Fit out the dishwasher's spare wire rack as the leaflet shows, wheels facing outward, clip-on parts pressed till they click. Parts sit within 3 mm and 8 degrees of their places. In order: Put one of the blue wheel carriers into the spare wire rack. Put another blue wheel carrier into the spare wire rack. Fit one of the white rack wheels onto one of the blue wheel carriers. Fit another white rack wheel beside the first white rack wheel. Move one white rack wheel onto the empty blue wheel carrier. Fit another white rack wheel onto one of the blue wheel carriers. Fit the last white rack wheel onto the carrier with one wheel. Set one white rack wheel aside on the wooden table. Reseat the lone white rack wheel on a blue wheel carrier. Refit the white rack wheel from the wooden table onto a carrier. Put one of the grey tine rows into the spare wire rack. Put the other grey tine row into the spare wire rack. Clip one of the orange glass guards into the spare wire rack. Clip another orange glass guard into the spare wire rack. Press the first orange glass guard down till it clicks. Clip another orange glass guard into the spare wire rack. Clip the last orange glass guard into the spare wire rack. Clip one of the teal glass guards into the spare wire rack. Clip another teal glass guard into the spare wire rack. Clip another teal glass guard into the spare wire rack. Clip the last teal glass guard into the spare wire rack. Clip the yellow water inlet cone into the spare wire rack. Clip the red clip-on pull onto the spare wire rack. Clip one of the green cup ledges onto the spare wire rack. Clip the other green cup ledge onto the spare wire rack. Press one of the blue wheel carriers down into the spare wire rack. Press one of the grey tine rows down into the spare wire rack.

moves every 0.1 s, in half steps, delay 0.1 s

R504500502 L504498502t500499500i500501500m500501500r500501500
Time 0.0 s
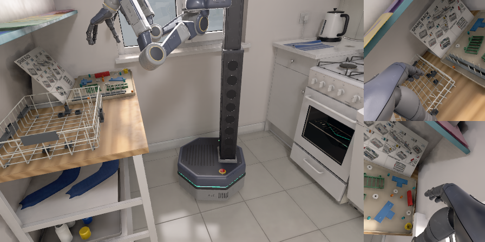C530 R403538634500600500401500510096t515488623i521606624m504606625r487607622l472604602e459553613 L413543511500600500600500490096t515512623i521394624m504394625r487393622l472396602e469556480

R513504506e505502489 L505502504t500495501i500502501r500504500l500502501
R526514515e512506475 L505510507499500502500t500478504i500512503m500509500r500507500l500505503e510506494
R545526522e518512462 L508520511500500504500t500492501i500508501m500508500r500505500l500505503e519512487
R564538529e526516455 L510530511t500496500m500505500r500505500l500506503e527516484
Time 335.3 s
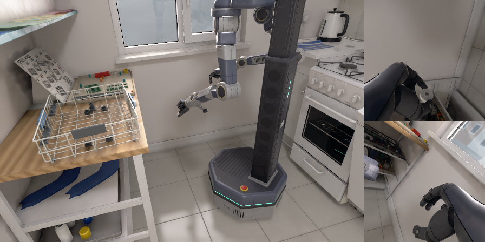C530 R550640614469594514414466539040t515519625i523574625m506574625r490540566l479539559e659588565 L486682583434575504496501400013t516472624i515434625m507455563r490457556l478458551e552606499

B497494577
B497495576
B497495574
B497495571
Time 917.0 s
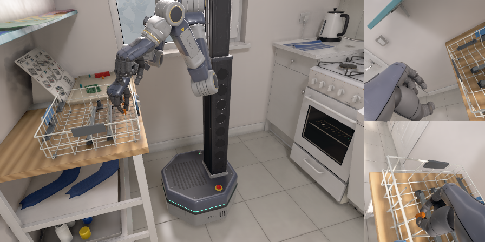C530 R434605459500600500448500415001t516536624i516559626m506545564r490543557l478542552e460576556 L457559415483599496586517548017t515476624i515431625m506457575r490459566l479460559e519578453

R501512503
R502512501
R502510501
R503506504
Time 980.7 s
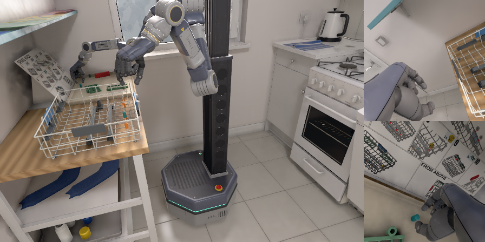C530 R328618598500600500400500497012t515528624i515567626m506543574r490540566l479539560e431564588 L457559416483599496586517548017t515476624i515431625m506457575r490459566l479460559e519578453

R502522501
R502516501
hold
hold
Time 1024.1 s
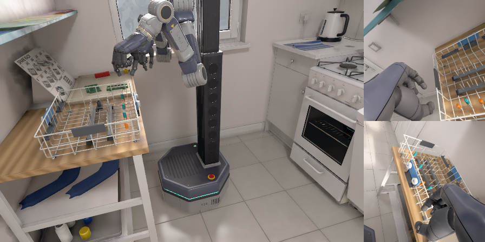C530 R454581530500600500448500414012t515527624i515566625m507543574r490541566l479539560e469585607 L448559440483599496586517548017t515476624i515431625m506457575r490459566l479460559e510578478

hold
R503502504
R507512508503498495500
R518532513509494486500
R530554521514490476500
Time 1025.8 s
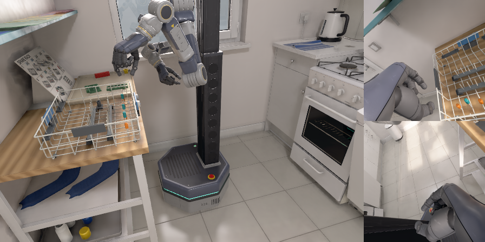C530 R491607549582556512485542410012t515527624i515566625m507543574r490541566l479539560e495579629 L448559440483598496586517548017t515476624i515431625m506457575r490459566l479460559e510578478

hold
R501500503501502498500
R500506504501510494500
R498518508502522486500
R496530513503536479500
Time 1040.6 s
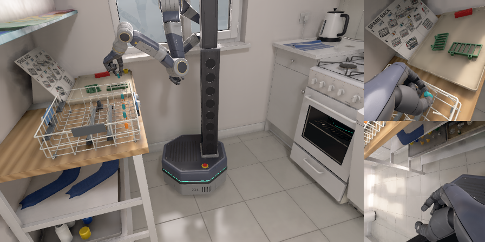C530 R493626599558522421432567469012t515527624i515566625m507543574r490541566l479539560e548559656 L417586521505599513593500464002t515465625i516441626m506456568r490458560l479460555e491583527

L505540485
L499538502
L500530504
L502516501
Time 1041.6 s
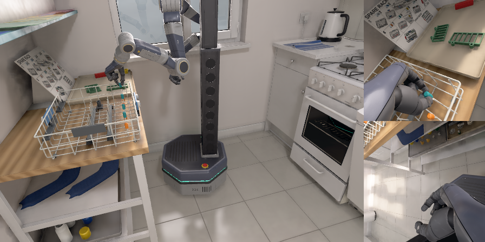C530 R493626599558522421432567469012t515527624i515566625m507543574r490541566l479539560e548559656 L418595517505599513593500464002t515465625i516441626m506456568r490458560l479460555e493584533

hold
L499500502
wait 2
L502498501
L502502501
L503508499e497502516
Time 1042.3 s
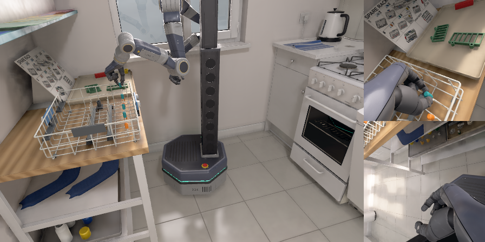C530 R493626599558522421432567469012t515527624i515566625m507543574r490541566l479539560e548559656 L418595517505599513593500464002t515465625i516441626m506456568r490458560l479460555e493584533

L503512499e494504522
L502512501
L502510501
hold
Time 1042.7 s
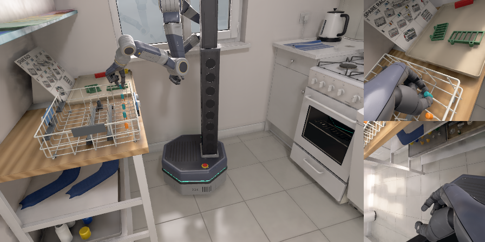C530 R493626599558522421432567469012t515527624i515566625m507543574r490541566l479539560e548559656 L418598517505599513593500464002t515465625i516441626m506456568r490458560l479460555e492584536

hold
hold
L501502503
L501506503
L501510503
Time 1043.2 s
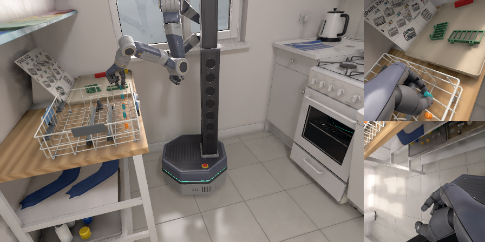C530 R493626599558522421432567469012t515527624i515566625m507543574r490541566l479539560e548559656 L418598517505599513593500464002t515465625i516441626m506456568r490458560l479460555e492585537

L502510501
L502508501
L502508501
L500508500
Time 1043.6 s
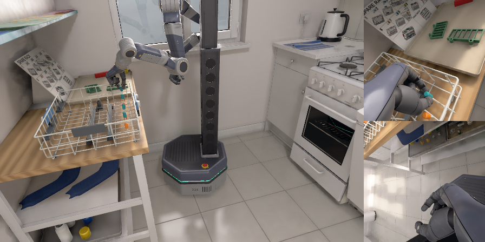C530 R493626599558522421432567469012t515527624i515566625m507543574r490541566l479539560e548559656 L418601517505599513593500464002t515465625i516441626m506456568r490458560l479460555e492585539

L501506498
hold
L502500501
hold
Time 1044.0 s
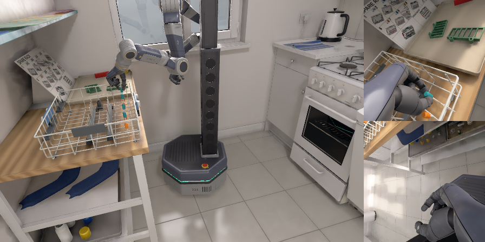C530 R493626599558522421432567469012t515527624i515566625m507543574r490541566l479539560e548559656 L418602517505599513593500464002t516465625i516441626m506456568r490458560l479460555e492585539

hold
L502500505486500506500
L501502507472500511500
L502502505479500507500
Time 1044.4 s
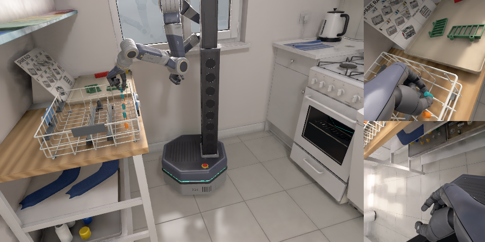C530 R493626599558522421432567469012t515527624i515566625m507543574r490541566l479539560e548559656 L418602517502600506593500464002t516465625i516441626m506456568r490458560l479460555e492585542

L504502502
hold
L501502498
hold
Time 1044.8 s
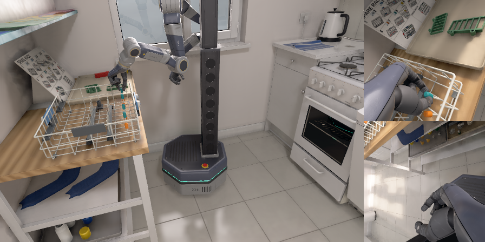C530 R493626599558522421432567469012t515527624i515566625m507543574r490541566l479539560e548559656 L418602517500600500593500464002t516465625i516441626m506456568r490458560l479460555e492585549

hold
Lt499494498i501507497
Lt500490497i502511496m500500499
L500502500t500486495i502514494m500500497r500500498l500499498
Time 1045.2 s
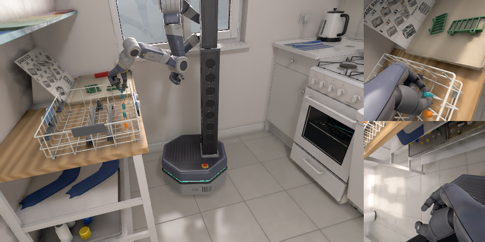C530 R493626599558522421432567469012t515527624i515566625m507543574r490541566l479539560e548559656 L418603517500600500593500464001t515465625i516442625m506456568r490458560l479460555e492585549

L500504500t501485495
L502508501m500500497r500499497l500499498
L502512501m500499498l500499498
L500514500m500499498r499499498
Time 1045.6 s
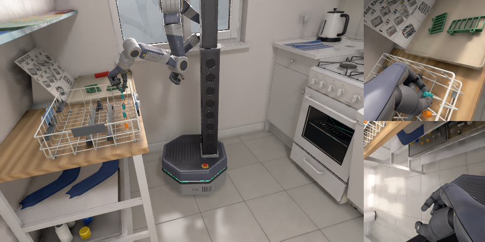C530 R493626599558522421432567469012t515527624i515566625m507543574r490541566l479539560e548559656 L418603517500600500593500464000t515464624i516442625m506456565r490458558l478459552e492585550

L501516498
hold
hold
hold
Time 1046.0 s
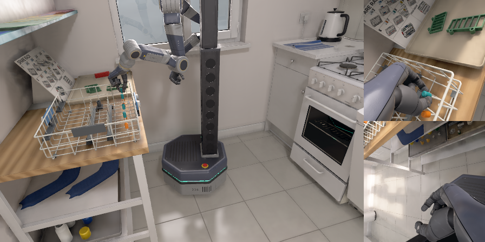C530 R493626599558522421432567469012t515527624i515566625m507543574r490541566l479539560e548559656 L418605517500600500593500464000t515464624i516442624m506455563r489457556l478458551e492585551

L500504500t502489497i502510497
L500500500t501491498i501508498m500500499
L501498498t501493498i501507498
L500496500t501494498i501507498m500501500
Li501506498m500500501r500500501l500501501
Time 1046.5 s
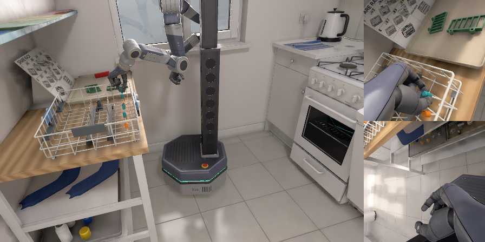C530 R493626599558522421432567469012t515527624i515566625m507543574r490541566l479539560e548559656 L418604517500600500593500464001t515464624i516442625m506455563r489457556l478458551e492585550

Lt501495499i501505499m500500502
Lm500500502r500501502l501501502
Lm500501503
Lt501495499i500504499r500501502
Ll500500501
Lm500500501
L500498500m500500501
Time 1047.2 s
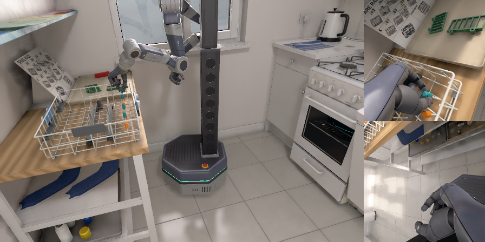C530 R493626599558522421432567469012t515527624i515566625m507543574r490541566l479539560e548559656 L418604517500600500593500464001t515465625i516442625m507456566r490459559l478459554e492585550

Lr500500501
Lm500500501l501500501
hold
hold
L502498501
L502496501
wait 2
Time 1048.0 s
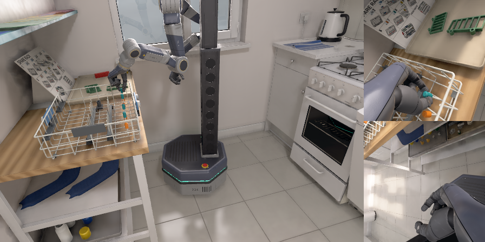C530 R493626599558522421432567469012t515527624i515566625m507543574r490541566l479539560e548559656 L418604517500600500593500464001t515465625i516441626m507456568r490459560l479459555e492585550

L502500501t501496499i501503499
L502502501t500499500i500501500
L501496503t500501500i500499500
L501488503t500502500i499498500
L502488501t500503500i499497500
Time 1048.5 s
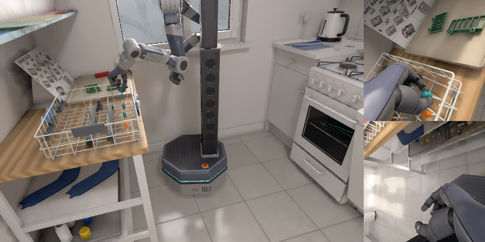C530 R493626599558522421432567469012t515527624i515566625m507543574r490541566l479539560e548559656 L418604517500600500593500464003t515466625i516441626m507456568r490459560l479459555e492585550

Lt500504500i499496500
Lt500506500i499494500m500500502r500500502l500500502
Lm500501504
Li500497500r500500502
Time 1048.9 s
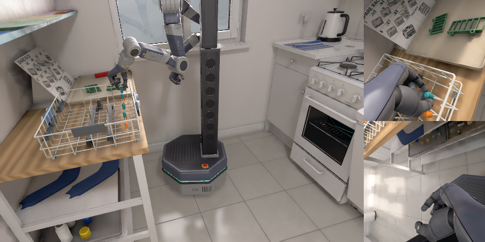C530 R493626599558522421432567469012t515527624i515566625m507543574r490541566l479539560e548559656 L418602517500600500593500464009t515470625i515436626m507456568r490459561l479459555e492585549

Lm500501503r500500502l500500502
L500498500m500500502r500500502
L500482500r500500502
L499460502m499499502l500501501
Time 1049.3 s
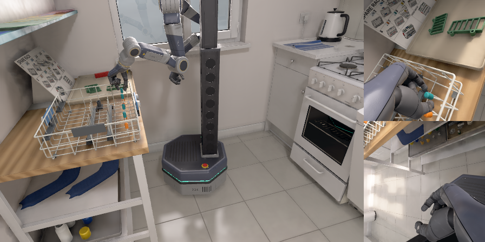C530 R493626599558522421432567469012t515527624i515566625m507543574r490541566l479539560e548559656 L418602517500600500593500464013t515473625i515434626m507457573r490459564l479459558e492585549

L493438514500494500500r500501502l500501502
L484424534500486500500i500499500
L478442560500480500500t500501500l500501501
L474474585502478501500
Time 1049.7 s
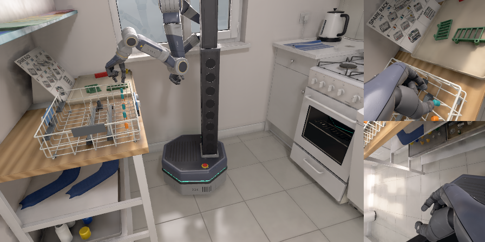C530 R493626599558522421432567469012t515527624i515566625m507543574r490541566l479539560e548559656 L416590520500600500595500469014t515473625i515433626m506457574r490459566l479460560e492585540

L475492599504476502500t500503500i500497500
L476494601502476501500t500501499i499499499
L477496598503476499500t500504499i499496499
L475496594504476500500t501501500i500499500
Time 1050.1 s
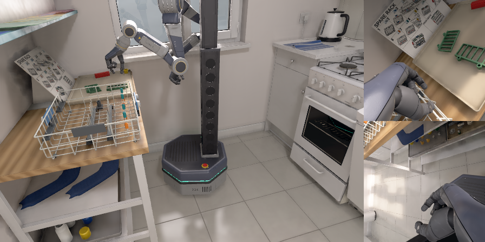C530 R493626599558522421432567469012t515527624i515566625m507543574r490541566l479539560e548559656 L411586541500600501599500486017t515475625i515431626m506456575r490460566l479461560e492585545

L474498596504476502500t500505500i500495500
L473498598502476501500t500503500i500497500
L477504598506482501500t500504500i500496500
L484512599511488501500
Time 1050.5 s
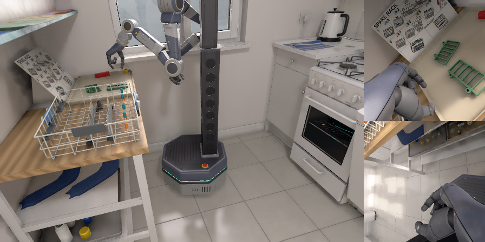C530 R493626599558522421432567469012t515527624i515566625m507543574r490541566l479539560e548559656 L405586562500600502600500503023t515479624i515427625m506456575r490460566l479461560e484584534

L489516601511490501500t500503500i500498500
L489516601510492503500i500498500
L489518601513494502500t500502500
L488518599513494502500t500502500i499498500e436484518
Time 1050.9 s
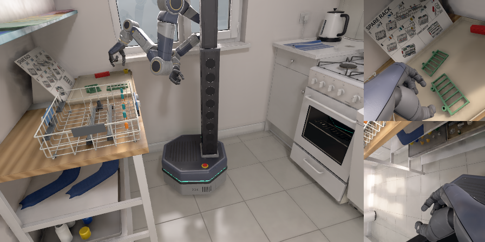C530 R493626599558522421432567469012t515527624i515566625m507543574r490541566l479539560e548559656 L401589584499600509599500511027t515482624i515424625m506456575r490460566l479461560e470581531

L486518598513492502500e435480524
L484518597513492502500t500502500i500498500
L488520594514494502500i500499500
L492524591516494503500
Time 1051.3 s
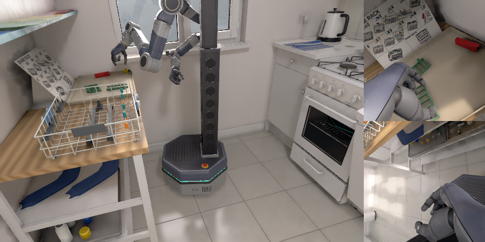C530 R493626599558522421432567469012t515527624i515566625m507543574r490541566l479539560e548559656 L398593606497599517599500517030t515484624i515422625m506456575r490460566l479461560e456577537

L493532588520494505500
L492538585524494505500
L491542582528494507500e497498525
L491542582528496507500e495496524
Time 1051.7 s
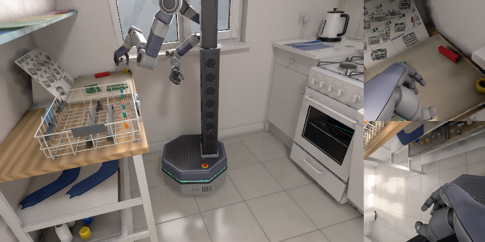C530 R493626599558522421432567469012t515527624i515566625m507543574r490541566l479539560e548559656 L396600626494595530598500521031t515485624i515422625m506456575r490460566l479461560e451576545

L490546582523498507500e492494531
L488552581520498505500e487490540
L490548566513498504500
L494536548510500503500
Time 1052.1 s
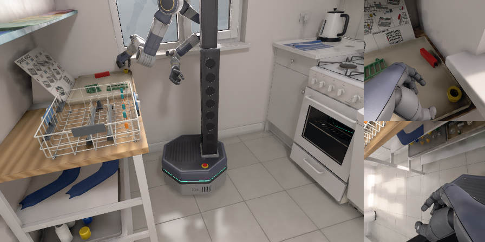C530 R493626599558522421432567469012t515527624i515566625m507543574r490541566l479539560e548559656 L393610645489588546597500523031t515485624i515422625m506456575r490460566l479461560e449574553

L497520525
L499506506
hold
hold
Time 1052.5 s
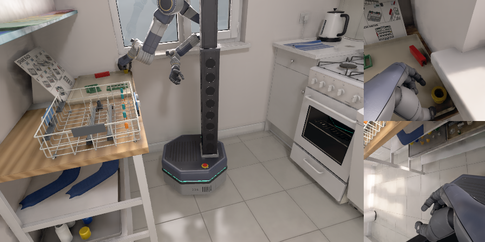C530 R493626599558522421432567469012t515527624i515566625m507543574r490541566l479539560e548559656 L392615653488586549597500523031t515485624i515422625m506456575r490460566l479461560e448572558

hold
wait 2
L502500496
hold
hold
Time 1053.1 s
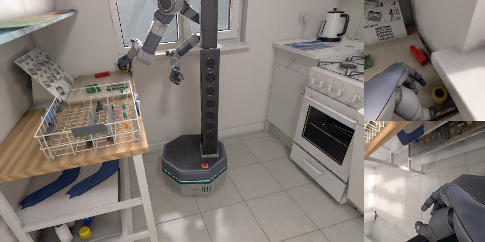C530 R493626599558522421432567469012t515527624i515566625m507543574r490541566l479539560e548559656 L392615652488586550597500523031t515485624i515422625m506456575r490460566l479461560e448572558

hold
L499504511
L498512523
L497512530
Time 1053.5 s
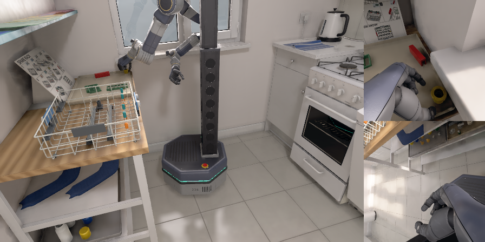C530 R493626599558522421432567469012t515527624i515566625m507543574r490541566l479539560e548559656 L391617654488586549597500523031t515485624i515422625m506456575r490460566l479461560e447572559

L496508527
L497504521
L498502514
hold
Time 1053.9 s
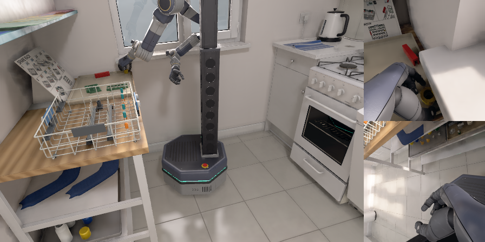C530 R493626599558522421432567469012t515527624i515566625m507543574r490541566l479539560e548559656 L390619659489586549597499523031t515485624i515422625m506456575r490460566l479461560e446569565

hold
hold
Lt500497500i500502500
Lt501493499i501507499m500500497r500500498l500499498
L503500499t500498500i500502500m500500499r501500500l500500499
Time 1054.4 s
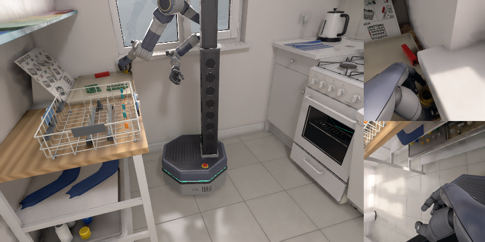C530 R493626599558522421432567469012t515527624i515566625m507543574r490541566l479539560e548559656 L390619660488586550597500523029t515484624i515423625m506456575r490460566l479461560e445569566

Lt500494500i500505500m500500499r500500499l500500499
Lt500497501m500500502r500500501l500500501
Lt500496500i500504500
L501498498t500496500i500504500
